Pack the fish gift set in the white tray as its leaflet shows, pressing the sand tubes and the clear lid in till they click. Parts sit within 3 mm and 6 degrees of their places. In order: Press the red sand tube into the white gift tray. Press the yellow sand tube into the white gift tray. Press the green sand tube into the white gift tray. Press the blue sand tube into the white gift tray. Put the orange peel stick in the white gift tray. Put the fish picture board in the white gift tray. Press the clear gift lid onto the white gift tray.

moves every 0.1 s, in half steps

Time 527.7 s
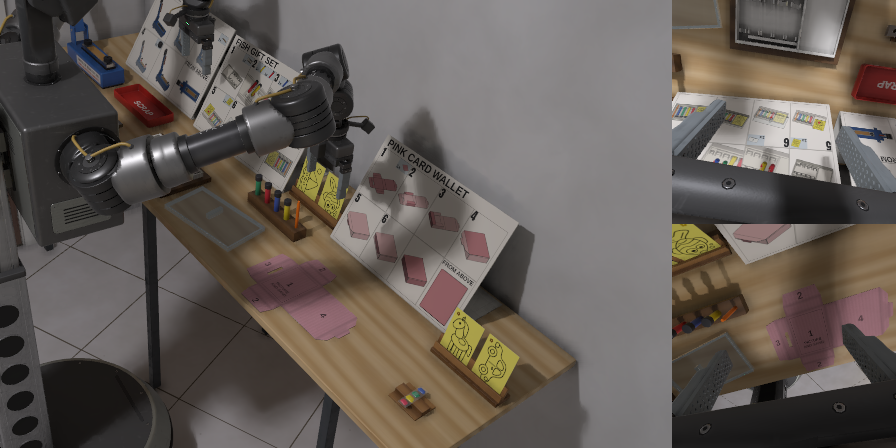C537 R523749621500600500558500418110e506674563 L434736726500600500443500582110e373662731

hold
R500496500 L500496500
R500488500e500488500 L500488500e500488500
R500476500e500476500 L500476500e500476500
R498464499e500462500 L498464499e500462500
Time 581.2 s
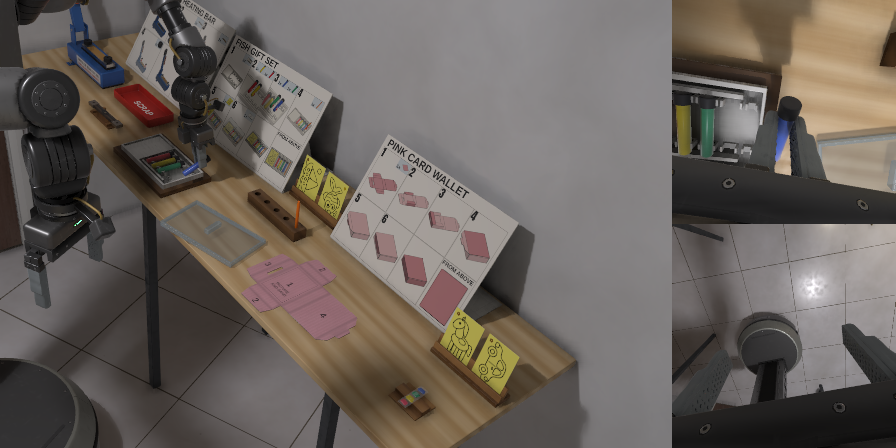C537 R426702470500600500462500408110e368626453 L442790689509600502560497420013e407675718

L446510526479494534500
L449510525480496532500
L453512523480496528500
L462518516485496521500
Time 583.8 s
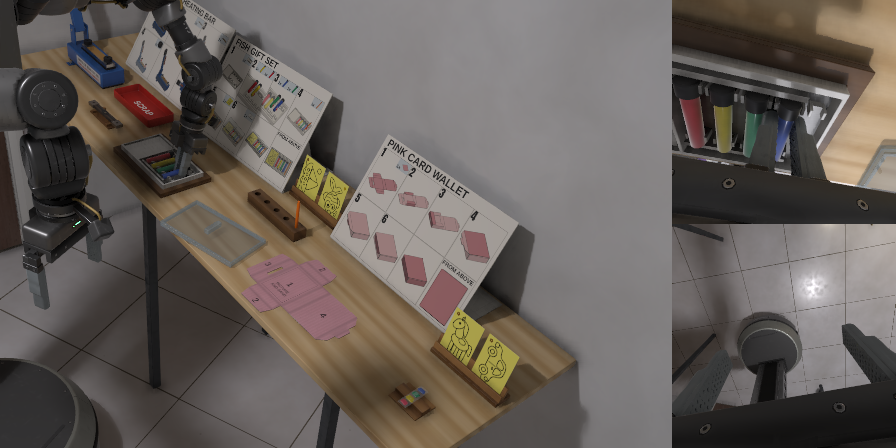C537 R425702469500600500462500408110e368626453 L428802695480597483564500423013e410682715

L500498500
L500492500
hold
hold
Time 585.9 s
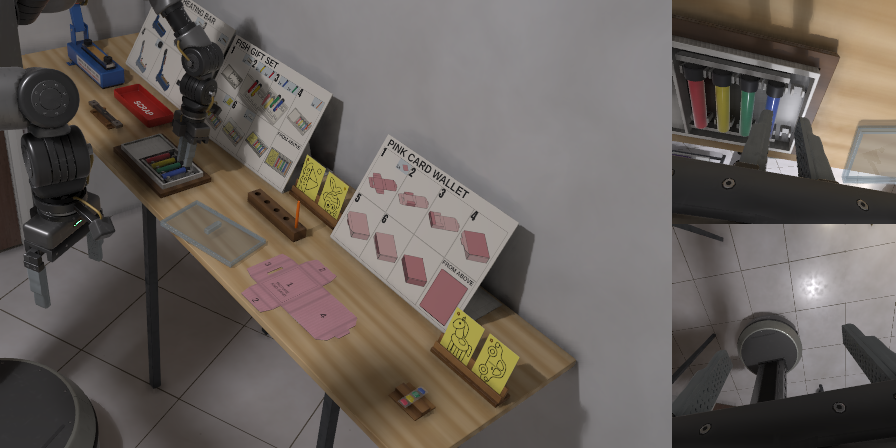C537 R426702470500600500462500408110e368626453 L432792693487598488562499422023e407675718

L558490468519510469500
L563488464520510468500
L565486460519510465500
L565486460519510465500
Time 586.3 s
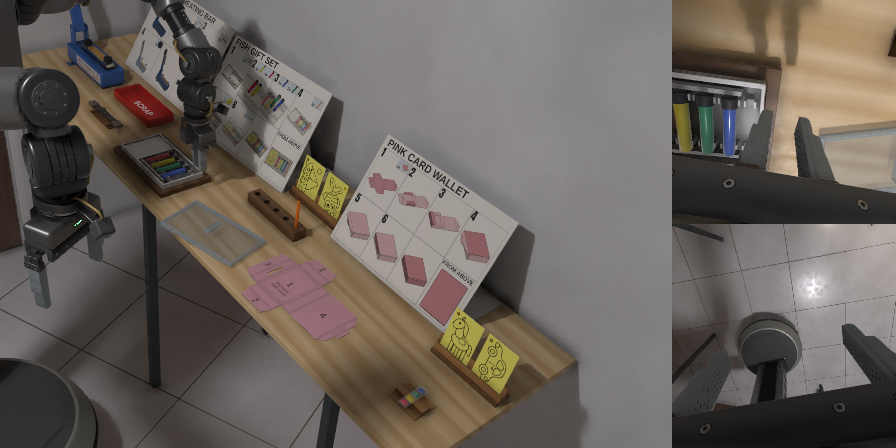C537 R426702470500600500462500408110e368626453 L444790686508600501557497418023e409676716

L565486460518508464500
L565484463518508464500
L565486463519508462500
L566488458519506462500e532524471
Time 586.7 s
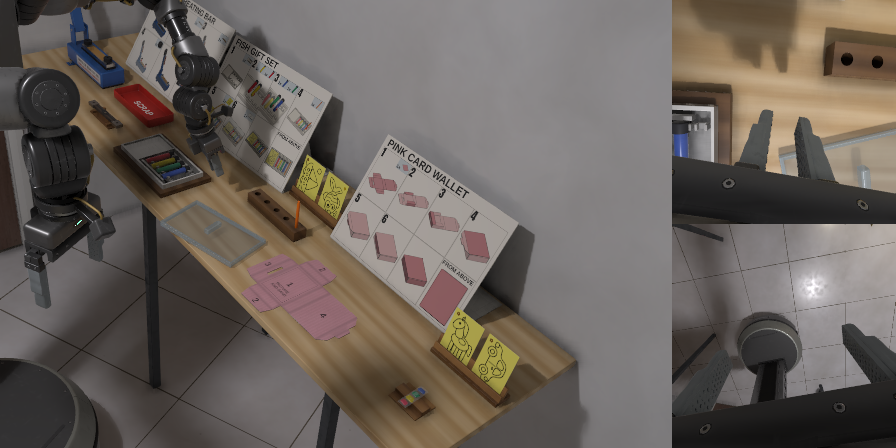C537 R426702470500600500462500408110e368626453 L457787678532594512551494414023e413680713

L564490457518504464500
L565490456520500463500
L562492454520498463500
L560492448520494463500
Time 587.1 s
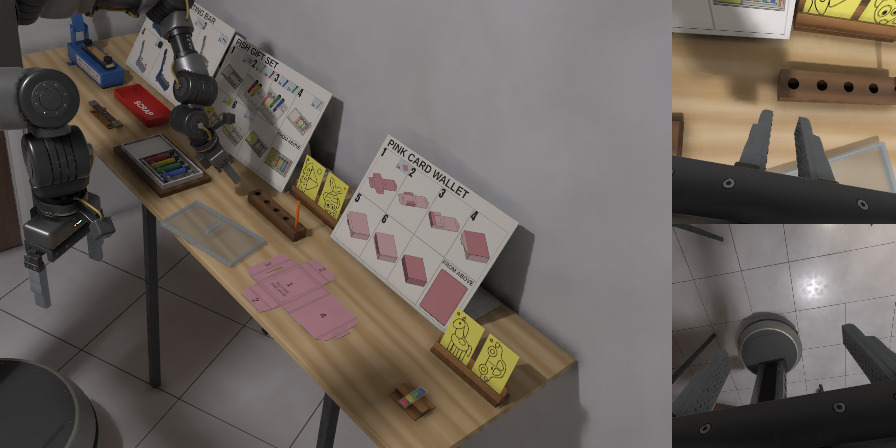C537 R426702470500600500462500408110e368626453 L468786671551583522548493413023e421686705

L560492448521492466500
L559492447523490467500
L555494445524488468500
L555496442526486469500
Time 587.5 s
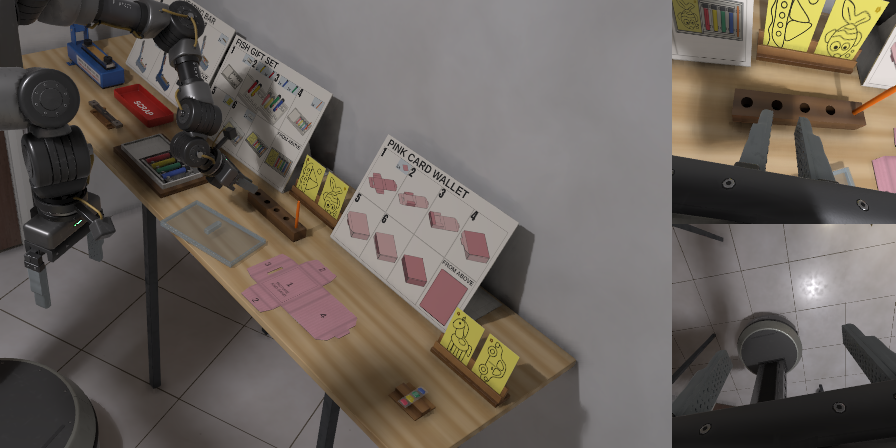C537 R426702470500600500462500408110e368626453 L481784659568563538552495415023e428699690

L552498443525484471500
L550498446525484471500
L550498446527486472500
L551500444527488472500
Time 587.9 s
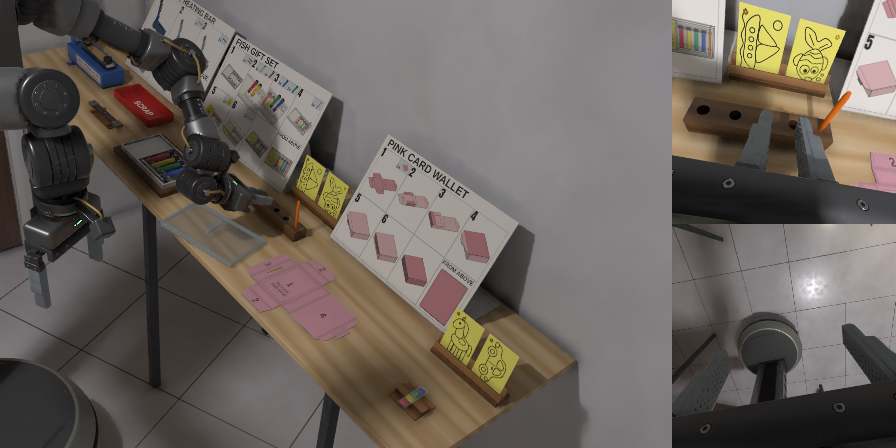C537 R426702470500600500462500408110e368626453 L491784649574541554560498420023e432712670

L553502448525490475500
L552504457520492479500
L546504472514496485500
L535504482508498491500
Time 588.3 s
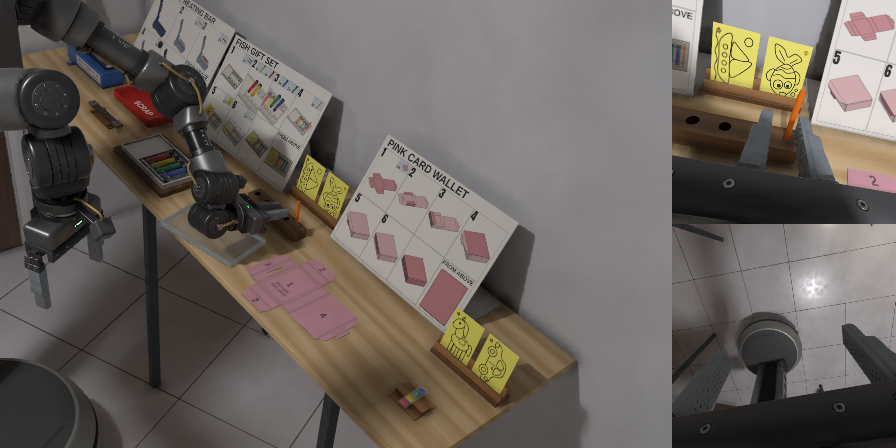C537 R426702469500600500462500408110e368626453 L501784640575522563564500423023e435716648

L521502492505500496500
hold
L502502501500500500500
L499500502
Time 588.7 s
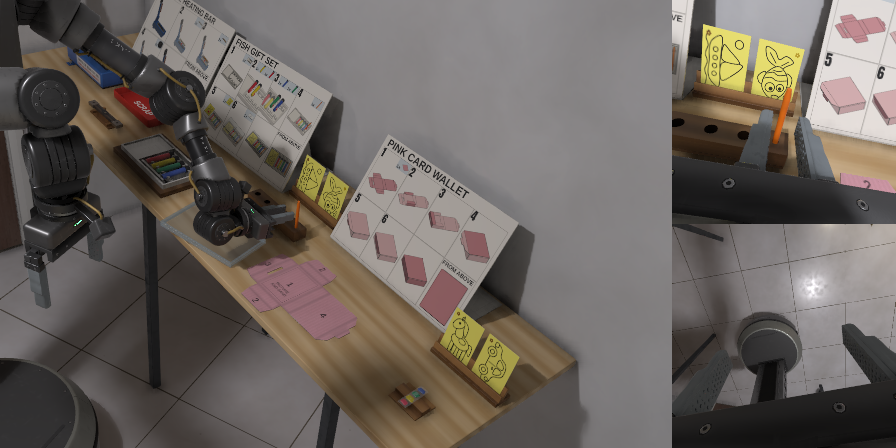C537 R426702470500600500462500408110e368626453 L504785639575519563564500424023e436717643

hold
L502502504
L511504509
L521504515
